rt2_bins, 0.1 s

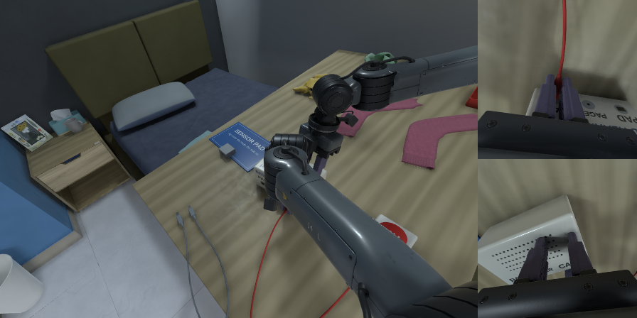R 277 -39 99, 6 18 -98, -94 34 0, 32. L 291 65 39, 0 0 -100, 99 -14 0, 12. Base. Camera 147 359 559, 50 -51 -70, -80 -58 -15

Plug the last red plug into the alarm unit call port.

0 128 128 128 128 128 128 167 128 126 128 128 128 128 254 128 128 128
